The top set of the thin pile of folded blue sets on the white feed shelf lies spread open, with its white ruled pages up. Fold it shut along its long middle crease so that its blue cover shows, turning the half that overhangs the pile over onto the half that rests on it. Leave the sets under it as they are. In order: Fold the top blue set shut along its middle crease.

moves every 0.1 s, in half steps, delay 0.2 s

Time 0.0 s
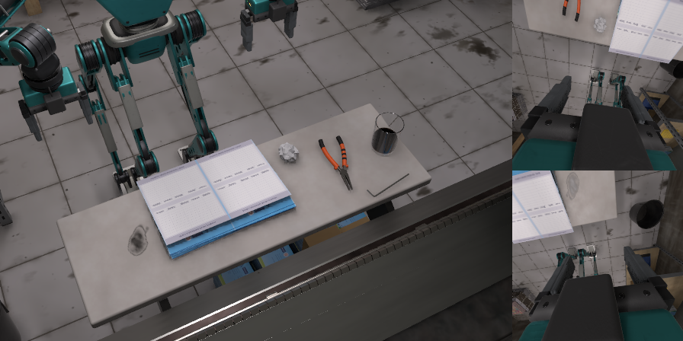C554 R405729444500600500410500456094e349705481 L510722505500600500410500456094e540689568

hold
L498502498
L495506497e501496504
L493512495498500498500e499488504
L489516494493500497500e498490502
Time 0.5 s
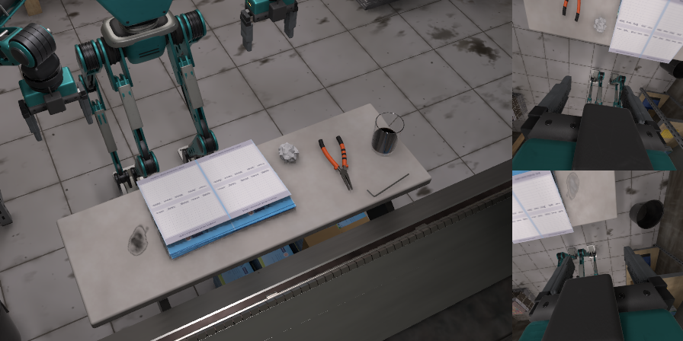C554 R405729444500600500410500456094e349705481 L510722504500600500410500456094e539689568

L482524492491500496500
L477530489491500496500
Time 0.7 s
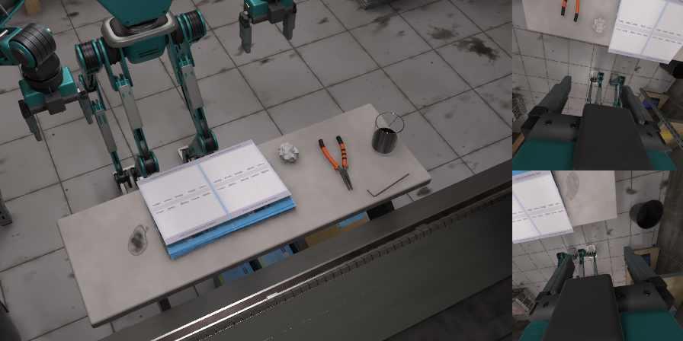C554 R405729444500600500410500456094e349705481 L509724504501600499410500456094e539688568

L473538488491500496500
L470544484489500494500
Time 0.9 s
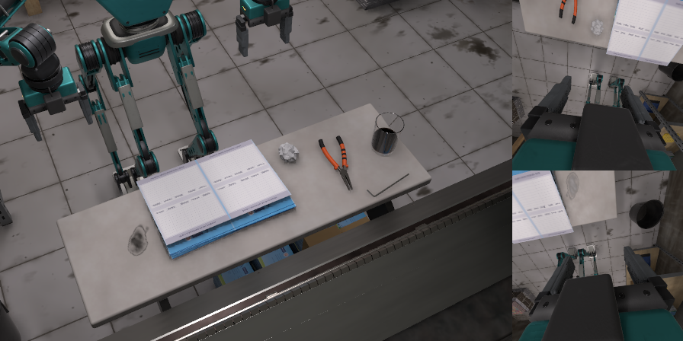C554 R405729444500600500410500456094e349705481 L507726503502600495410500456094e539689568

L466548483486500493500
L464552483484500493500
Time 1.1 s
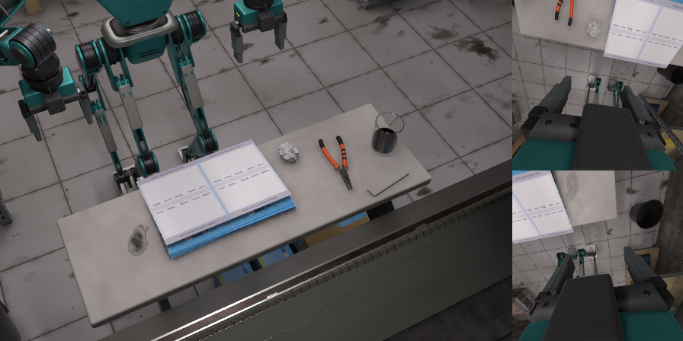C554 R405729444500600500410500456094e349705481 L504730502504600492410500456094e539689568

L460558484484500493500
L458560485482500492500
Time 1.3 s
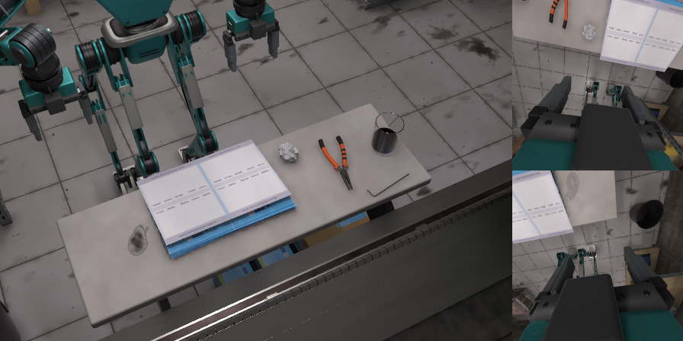C554 R405729444500600500410500456094e349705481 L500736499507599486410500456094e539693565

L455562483482500492500
L455566481482500492500
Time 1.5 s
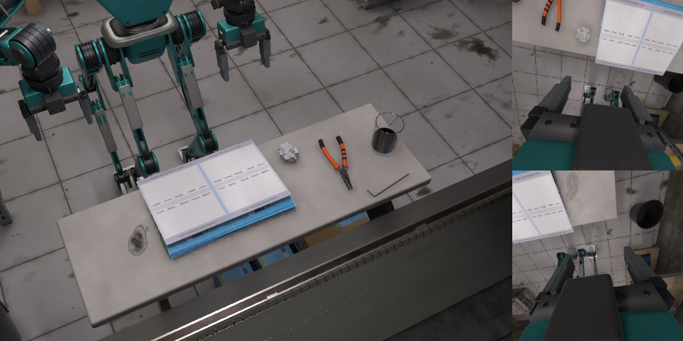C554 R405729444500600500410500456094e349705481 L495743498510597480410500456094e538695563

L453570482479500490500
L454570486479500490500
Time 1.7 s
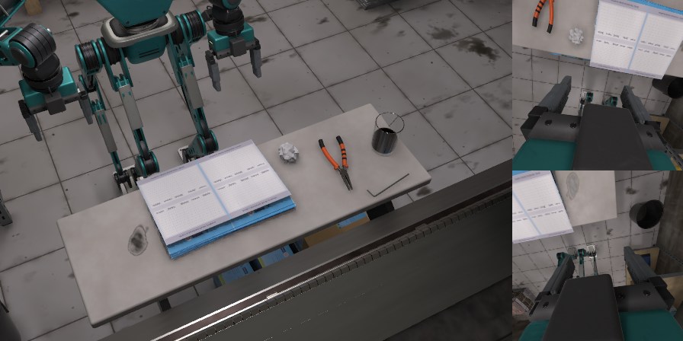C554 R405729445500600500410500456094e349705481 L490750496513595473410500456094e536698559

L454570487479500490500
L456570485479500490500
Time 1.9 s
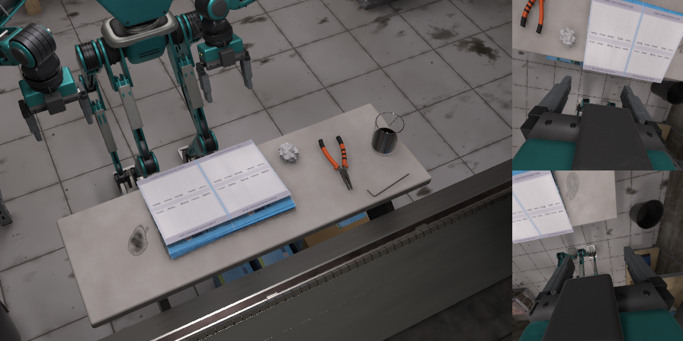C554 R405729444500600500410500456094e349705481 L485758494517592466410500456094e533702555

L456568485479502490500
L460566484477502491500
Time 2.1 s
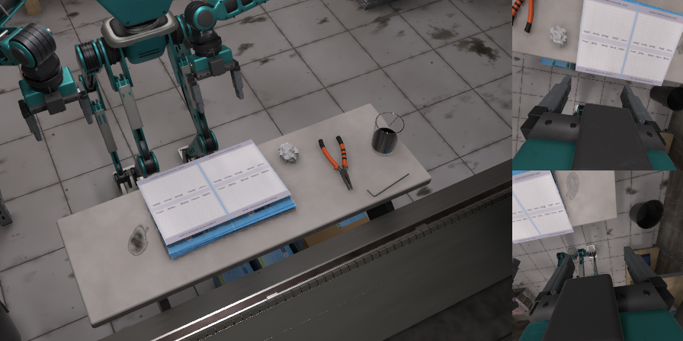C554 R405729444500600500410500456094e349705481 L480766492521589459410500455094e529706551

L462564486477500491500
L464562487479500490500
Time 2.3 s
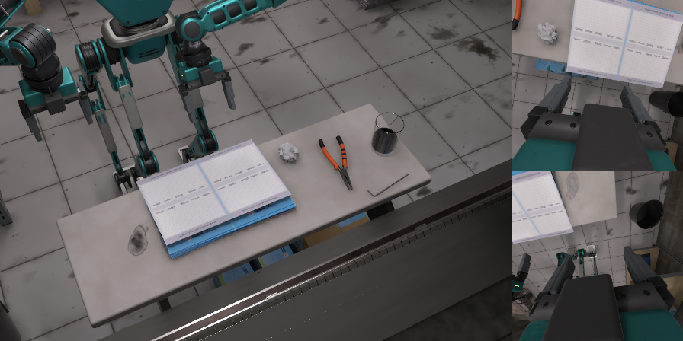C554 R405729444500600500410500456094e349705481 L475773490524584452410500456094e525711547

L469556488479500490500
L475552489479500490500
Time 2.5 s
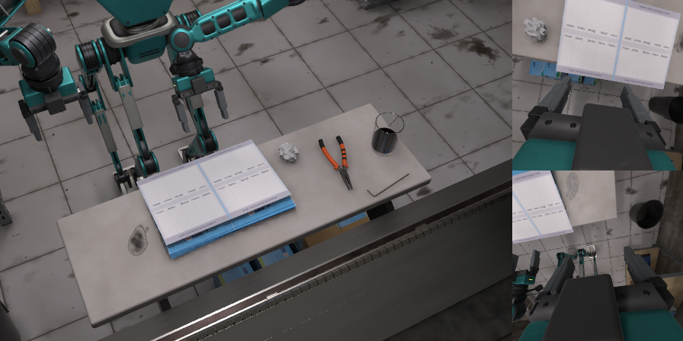C554 R405729444500600500410500456094e349705481 L471781489527579445410500456094e520717544

L479550490481500490500
L481546490482500492500
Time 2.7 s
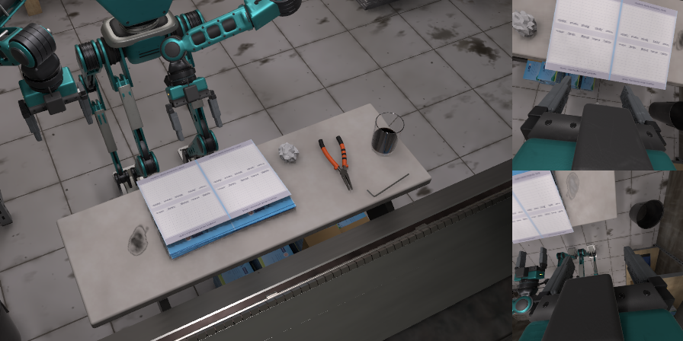C554 R405729444500600500410500456094e349705481 L469785488529575440410500456094e518720543

L483542489482500492500e462526486
L488538490484500491500e457510481
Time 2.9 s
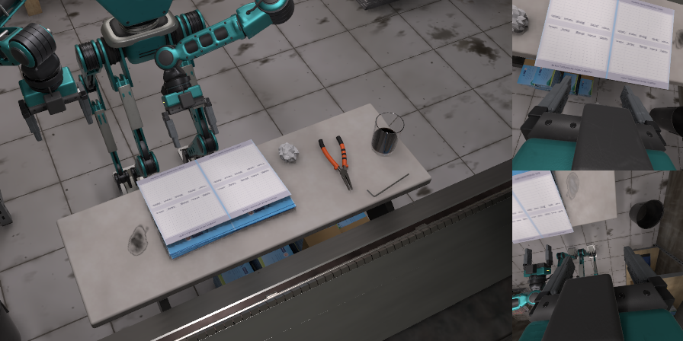C554 R405729444500600500410500456094e349705481 L466792486533568434410500456094e511727540

L492530492486500493500e456498479
L496526493486500493500e458490478
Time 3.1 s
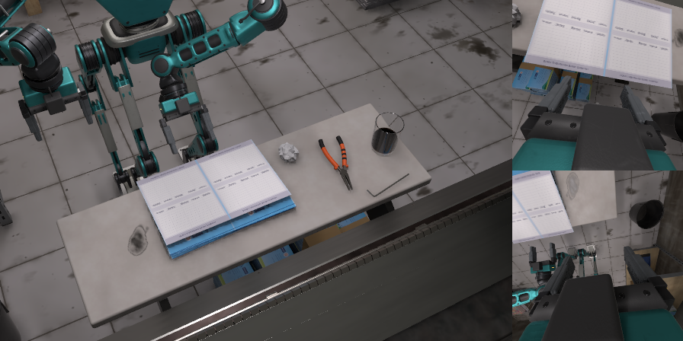C554 R405729444500600500410500456094e349705481 L464796485534563431410500456094e509728539

L498522492489500494500e459490480
L500518492490500494500e462492484
